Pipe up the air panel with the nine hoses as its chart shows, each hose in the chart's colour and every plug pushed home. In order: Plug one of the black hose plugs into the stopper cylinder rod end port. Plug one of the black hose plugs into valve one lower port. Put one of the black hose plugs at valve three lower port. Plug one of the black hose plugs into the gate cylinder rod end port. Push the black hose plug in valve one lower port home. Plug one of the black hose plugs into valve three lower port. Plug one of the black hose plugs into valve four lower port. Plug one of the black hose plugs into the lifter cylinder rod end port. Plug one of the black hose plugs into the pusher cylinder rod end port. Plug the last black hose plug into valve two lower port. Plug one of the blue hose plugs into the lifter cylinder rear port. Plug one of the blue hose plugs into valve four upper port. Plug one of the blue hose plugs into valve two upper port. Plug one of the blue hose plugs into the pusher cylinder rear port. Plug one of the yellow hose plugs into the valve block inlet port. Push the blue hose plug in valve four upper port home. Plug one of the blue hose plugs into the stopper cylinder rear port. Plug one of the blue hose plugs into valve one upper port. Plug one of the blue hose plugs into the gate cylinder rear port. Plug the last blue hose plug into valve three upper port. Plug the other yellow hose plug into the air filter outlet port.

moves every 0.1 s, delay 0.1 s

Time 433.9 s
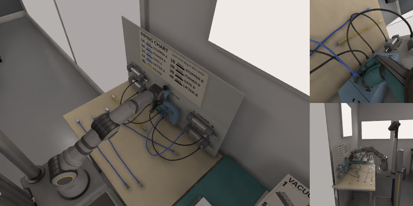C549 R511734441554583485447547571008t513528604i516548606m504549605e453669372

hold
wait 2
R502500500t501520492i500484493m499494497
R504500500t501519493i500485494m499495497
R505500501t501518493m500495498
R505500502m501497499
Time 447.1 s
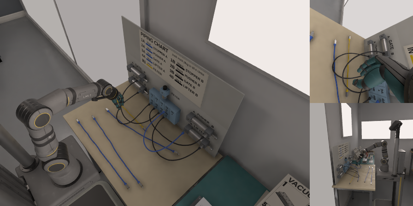C549 R450719445523595478513519597021t512522605i518556606m503556605e394642371

B500524500
hold
hold
hold
hold
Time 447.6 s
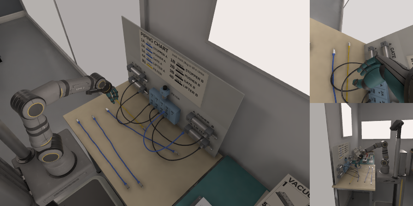C549 R444719451522595478513519597021t512522605i518556606m503556605e390642375

hold
hold
hold
R498502500501502500500
R495504500501504501500
R488510501503508502500
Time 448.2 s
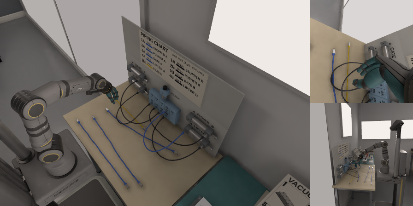C549 R444719451522595478514519597021t512522605i518556606m503556605e390642375

R482515501504512503500
R475520502506516503500
R471523502506519504500
R469525503507520504500
R468525503507521504500
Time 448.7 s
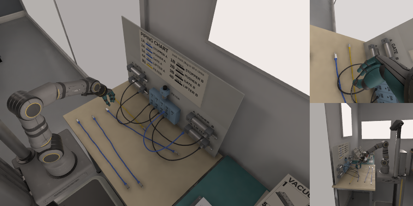C549 R436725451516597480529514594021t512522605i518556606m503556605e387642375

R468525503508521504500
R467525503508521505500
R467526502508521505500
R467527502507521505500
R469527502507520505500
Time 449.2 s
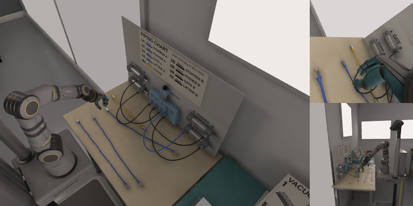C549 R422737452504599488557508582021t512522605i518556606m503556605e385642376

R471526502507519504500
R475526502506516503500
R478525501506513503500
R482524501505511502500
R485522501504509502500
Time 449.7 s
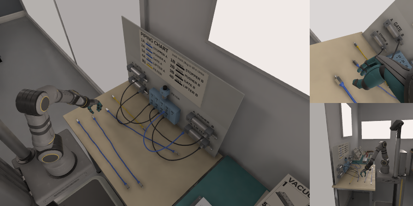C549 R411746453498600494573506568021t512522605i518556606m503556605e393643380

R489517500503507501500
R492511500502504501500
hold
hold
hold
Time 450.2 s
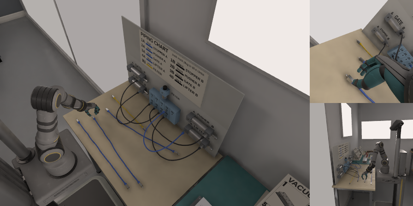C549 R406753453496600498579504562021t512522605i518556606m503556605e401645386

hold
R501503500
R500506500
R500511500
R500514499500501500500
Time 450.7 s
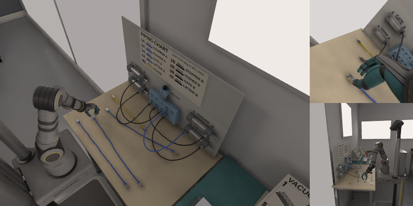C549 R406755453496600498579504562021t512522605i518556606m503556605e402646388

R501515499
R501514500
R501512500e514509510
R500511500
R501508500
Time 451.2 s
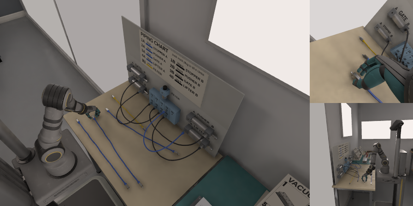C549 R406760453496600498579504561021t512522605i518556606m503556605e408650392

R501506500
hold
hold
R500502499m500501500
Rt500504500i500497500m500498500
Rt500506500i500495500m500495500
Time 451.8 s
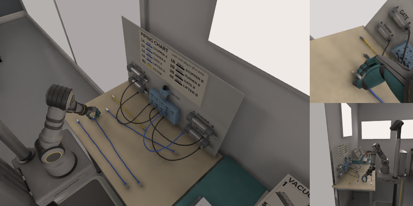C549 R406761453496600499579504561020t512522605i518556605m503556605e409651393

hold
Rt500506500i500494500m500495500
Rt500501500i500493500m500501500
Ri500493499
Rt500504499i500496499m500498499
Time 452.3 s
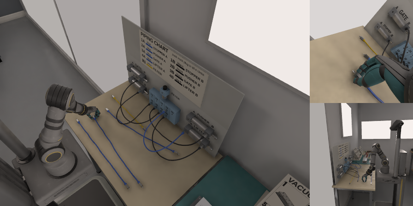C549 R406761453496600499579504561013t513527605i518553606m503552606e409651393

Rt501510497i499493497m500496499
Rt501515495i499491496m500494498
Rt502517494i499488496m500494498
hold
Ri500490497
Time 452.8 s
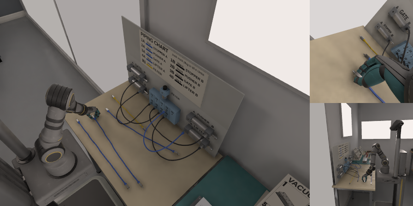C549 R406761453496600499579504561009t513529605i518551605m503551605e409651393

hold
R500501499
hold
R500499500
R500498500
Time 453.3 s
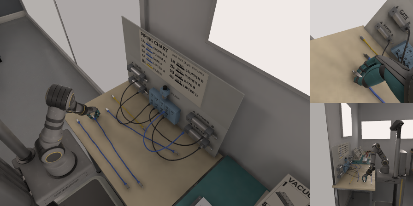C549 R406761453496600499579504561009t513529605i518551605m503551605e409651393

R500496500
R501495500
R501494500
R501493500
R501491500
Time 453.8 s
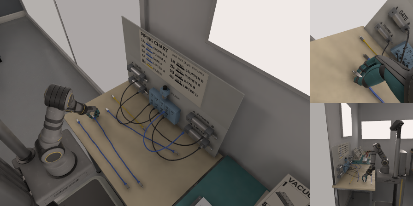C549 R406760453496600498579504561009t513529605i518551605m503551605e408649392

R502490501
R502491501
R502493501
hold
R501497500
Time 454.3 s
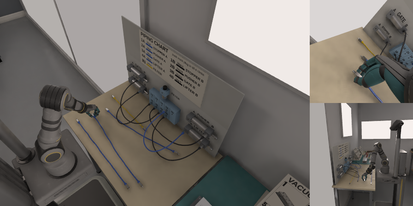C549 R406757453496600498579504561009t513529605i519551605m503551605e405648389

hold
R501499500
hold
hold
R503497499501502501500t502521492i498486495m501492497
R506493497501504501500t503524490i498484494m501491496
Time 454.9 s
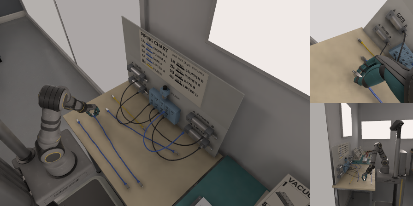C549 R406756454496600498579504561009t513529605i518551605m503551605e405647389

R512487495502508501500t503525490
R517482492502512502500t503525489
R522475490503517502500
R526470488504520503500
R528468487504522503500
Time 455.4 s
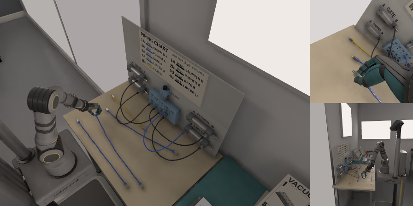C549 R412750451493600502587505549008t513529605i517550606m504550605e399644383

R528467487504522503500
R530468488504523503500
R532470489505523503500
R535474490505523503500
R539478491505523503500
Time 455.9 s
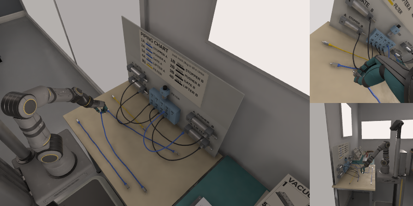C549 R424737447491599511598507520008t513530604i517550606m504550605e382642375

R543483491504523503500
R547487492504523503500
R549489492504523503500
R550490492505523503500
R550491492505523503500
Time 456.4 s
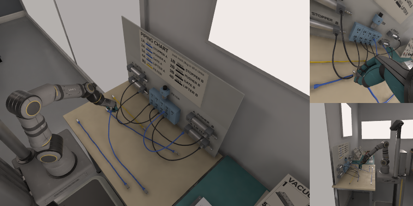C549 R441731444491598520599511489008t513530604i517550606m504550605e386642376

R550491492505523503500
R551491492504523503500
R551491493504523503500t502524489i500484493m500491495
R550492495504522503500
R548495498504521502500
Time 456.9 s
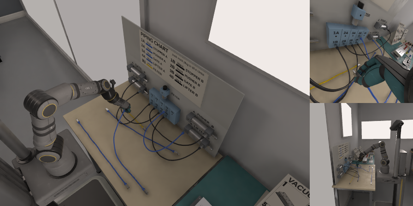C549 R461727442494596528590517459008t513530604i517550606m503550605e400643377

R545499504504519502500
R542503509503517502500
R540507515503515502500
R538510518502513501500e540525516
R537511521502512501500
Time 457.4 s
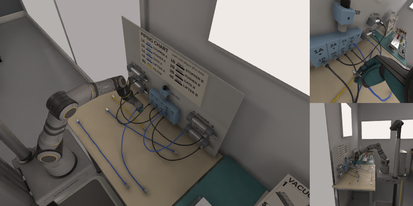C549 R480728446499594534575523438008t512529604i517550605m503550604e418652383

R536512522502511501500
R533511521502509501500
R528509519502507500500
R523507515502505500500
R519506513
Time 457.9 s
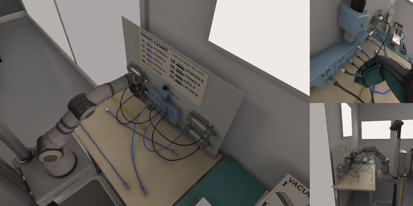C549 R493732454502593536567526430008t512529604i517550605m503550604e430663391

R514506510
R511505508
R508503506
R506502504
Rt501524490i500485494m501492497
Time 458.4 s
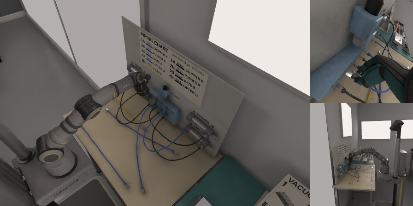C549 R497734457502593536566526429008t512529604i517550605m503550604e432668395

hold
hold
hold
Rt504525489i498487494m501490495
Rt504521492i498490496m501491496
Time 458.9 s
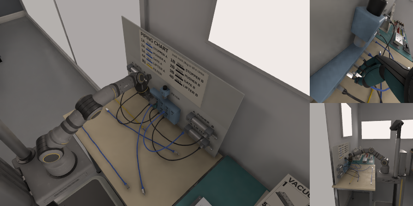C549 R497734458502593537566526429008t510529605i519548605m504551605e432668395

R501499500t503519493i498491497m500492497
R503500501t503517494i499492497m500493497
R504500502t503516495i499493498
R505500502t503515495m500494497
R505499502t503514495i499493498
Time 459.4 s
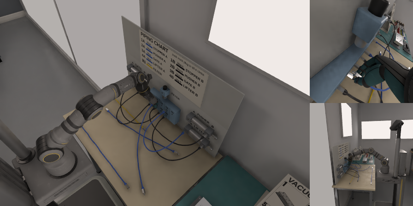C549 R498734458502593537566526429009t511529605i518550605m504551605e433669396

R504499502
R504500502t502513496i500493498
R503499502
R502498501m500495498
R501496501t502513496
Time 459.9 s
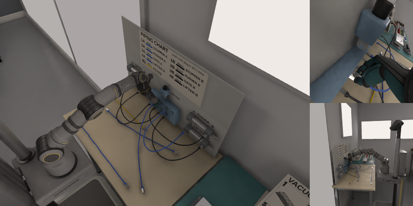C549 R500734459502593536566526429009t512529605i518550606m503551605e433671397

R501495501
R500495501
R500495501m501495498
hold
hold
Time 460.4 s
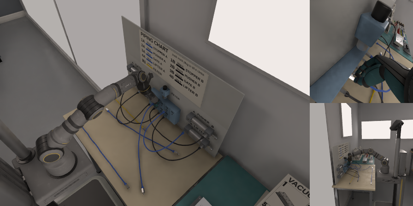C549 R500733459502593536566526429009t512529605i518551606m503551605e433671397

R501497501
hold
hold
hold
R501498502t503519493i499488495m500493497
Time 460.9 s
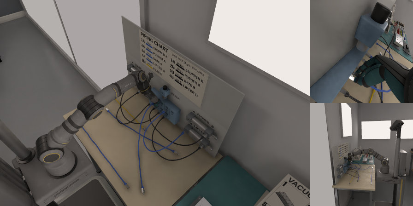C549 R500733459502593536566526429009t512529605i518551606m503551605e433671397

Rt505528487i498481491m500490495
R502498503t505529486m501489495
R502497504t505529486i499480491m501489495
R503498504
R503498504
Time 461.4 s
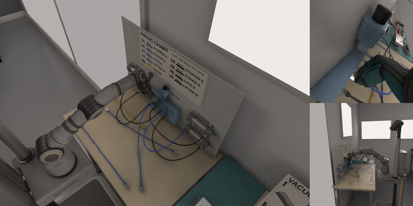C549 R500733460502593536566526429007t512529605i517550606m503550604e433671398

hold
hold
hold
Rt506530485i495482491
Rt507533483i495480490m501489495
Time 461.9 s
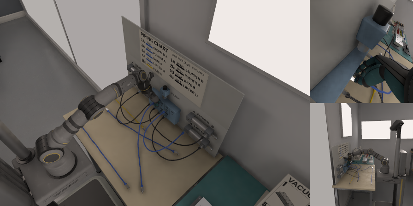C549 R500733460502593536565526429007t511529605i521549606m503550604e434672398

R501498505t508535481i494478489m501488494
R502497507t506535480m501488495
R502498507
R503499506t507534481i498476488
R503499506i499475487
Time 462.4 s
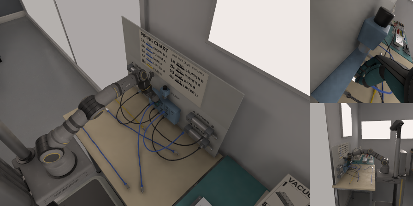C549 R501732460502593536565526429007t509531604i517551606m505551605e434673399

R503499506t509533482m499486493
R503499507
R503499508
hold
hold
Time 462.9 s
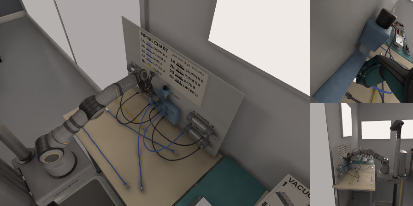C549 R501732461502593536565526429007t507531604i517550606m501551605e434674400

hold
hold
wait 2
R501500504t506518493i500487495m502493497
R500500501t499500500i500499500m500499500
R498500500t500499500i500501500m500501500
